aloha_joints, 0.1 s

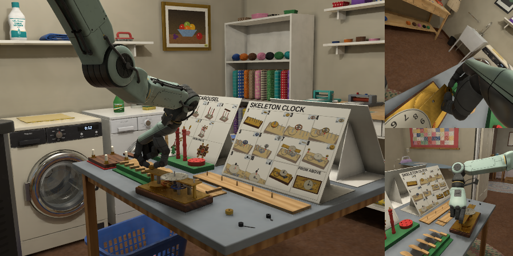R joints 3 25 52 37 -83 -99, 574 98 77, 0 -1 -100, -1 100 -1, 7, tips 23 37 128, 24 73 131, 8 54 77, -13 51 68. Torso joints 841. Base. Camera -456 -642 415, 86 49 -16, 49 -87 -3
[0.044, 0.441, 0.915, 0.643, -1.445, -1.731, 0.06, 0.023, 0.037, 0.128, 0.024, 0.073, 0.131, 0.008, 0.054, 0.077, -0.013, 0.051, 0.068, 0.841, 0.000, 0.000, 0.000]

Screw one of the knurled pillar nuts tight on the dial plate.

[0.051, 0.302, 1.131, 0.635, -1.308, -1.416, 0.00, 0.023, 0.042, 0.126, 0.025, 0.066, 0.128, 0.008, 0.054, 0.077, -0.013, 0.051, 0.068, 0.841, 0.000, 0.000, 0.000]
